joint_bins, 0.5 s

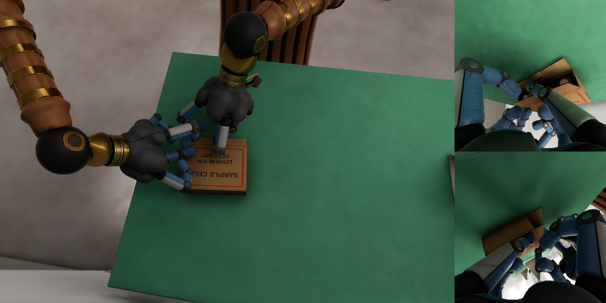R joints 48 57 -104 74 104 -74 -102, 586 -142 55, -37 55 -75, -42 62 66, 11, tips 0 4 177, 34 0 133, 0 35 132, -34 0 132. L joints -24 -3 -14 105 -6 -76 -42, 532 -91 23, 40 -21 -89, -10 96 -27, 14, tips 0 0 179, 35 0 132, 0 -34 132, -34 0 132. Torso joints 519. Base. Camera 832 14 708, -37 -9 -93, -16 99 -3

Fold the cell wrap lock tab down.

128 128 128 128 128 128 128 52 128 125 128 128 128 128 128 128 128 128 128 128 126 124 126 130 115 138 142 21 128 128 129 128 128 128 128 128 128 128 128 128 128 128 128 128
